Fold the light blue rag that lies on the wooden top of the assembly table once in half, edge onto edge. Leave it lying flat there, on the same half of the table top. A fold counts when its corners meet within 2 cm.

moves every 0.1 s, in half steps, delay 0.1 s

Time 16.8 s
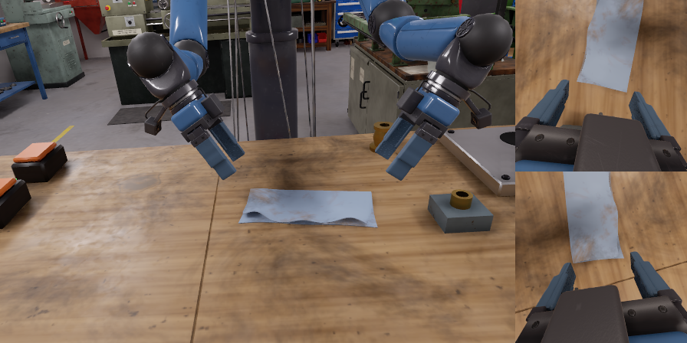C527 R488574409553583484489488401093e458545496 L555574402445583495510512599094e576529483

R486472502 L514472502
hold
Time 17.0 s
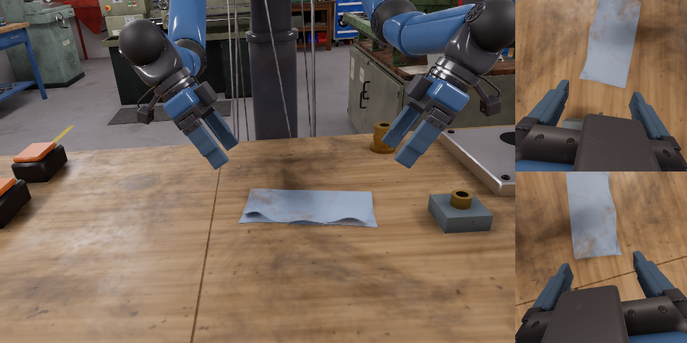C527 R486570410553583484489488401094e457544496 L557570402445583495510512599094e578528483

hold
hold
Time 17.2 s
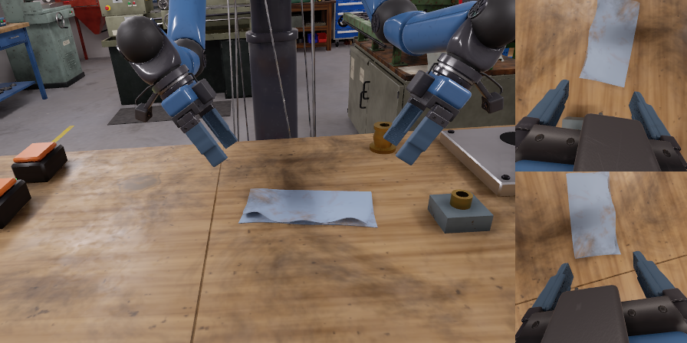C527 R486569410554583484490488401094e457544495 L558569402445583496510512599094e578528483

hold
hold
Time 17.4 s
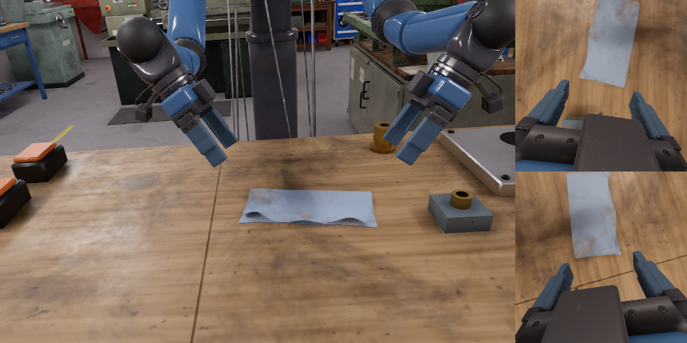C527 R486569410554583484490488401094e457544495 L557569402445583496510512599094e578528483

R510514494504502510460 L484514494496500490460
R520530487505504520460 L468528487493498480460
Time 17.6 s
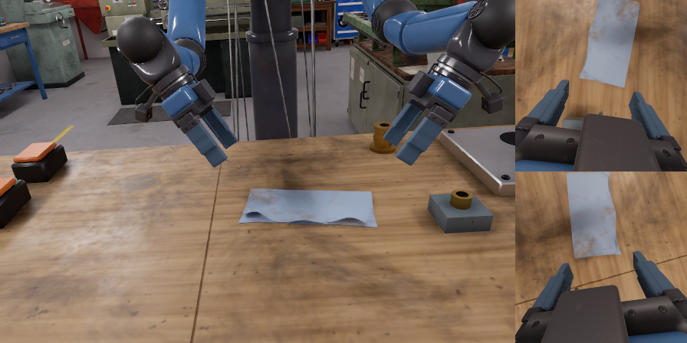C527 R486570409553584484489488401094e457544495 L557570401446584495510512599094e578528483

R529540481505504528460 L456540483493498474460
R531544479507504532460 L453546479493498470500
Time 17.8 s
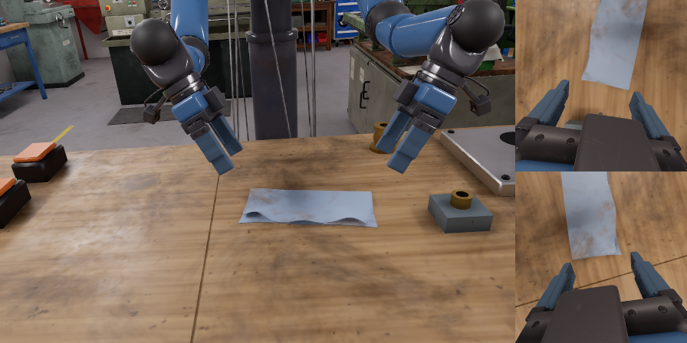C527 R489574408544588486489490401080e460543494 L553573400453588492510514598094e575529483

R531548479509504532460 L451548479491496468500
R531548477507506532460 L452548481489496468460
